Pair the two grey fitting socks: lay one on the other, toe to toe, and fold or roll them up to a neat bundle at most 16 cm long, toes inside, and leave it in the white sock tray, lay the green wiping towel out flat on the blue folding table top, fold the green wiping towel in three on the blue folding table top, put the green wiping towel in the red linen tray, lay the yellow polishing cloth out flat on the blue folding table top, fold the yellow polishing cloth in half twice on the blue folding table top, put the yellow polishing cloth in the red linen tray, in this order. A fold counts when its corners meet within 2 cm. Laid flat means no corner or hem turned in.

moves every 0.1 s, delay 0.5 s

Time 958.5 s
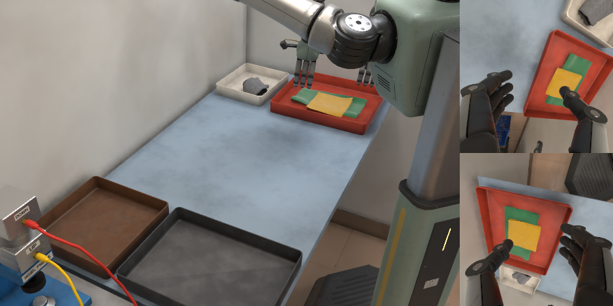C535 R619685637500598522476521405079t500451645i523548647m500548647r477548647e680580641 L562684631499598521524480595079t500549645i523452647m500453647r477453647e505591579

L502499499
hold
L501499499
hold
hold
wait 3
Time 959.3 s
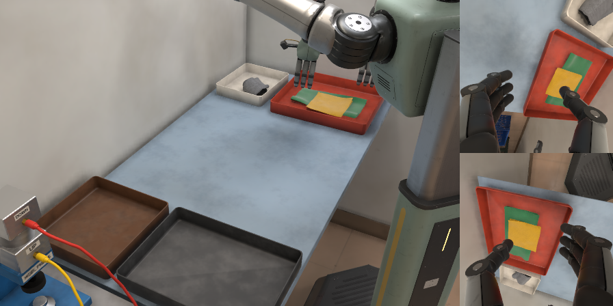C535 R619685637500598522476521405079t500451645i523548647m500548647r477548647e680580641 L562684631499598521524480595079t500549645i523452647m500453647r477453647e506591579

hold
hold
hold
hold
hold
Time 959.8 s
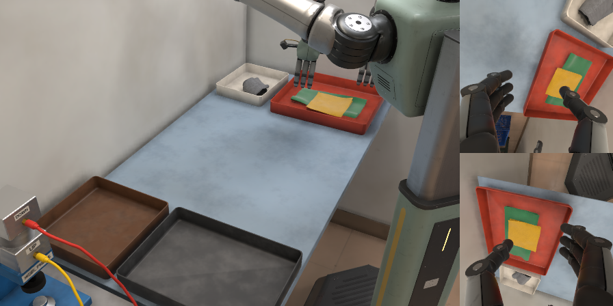C535 R619685637500598522476521405079t500451645i523548647m500548647r477548647e680580641 L562684631499598521524480595079t500549645i523452647m500453647r477453647e505591579

hold
hold
hold
hold
hold
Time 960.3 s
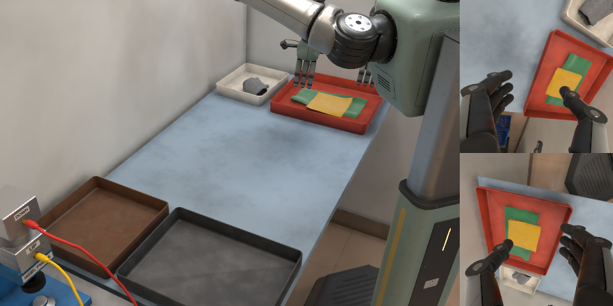C535 R619685637500598522476521405079t500451645i523548647m500548647r477548647e680580641 L562684631499598521524480595079t500549645i523452647m500453647r477453647e505591579

done
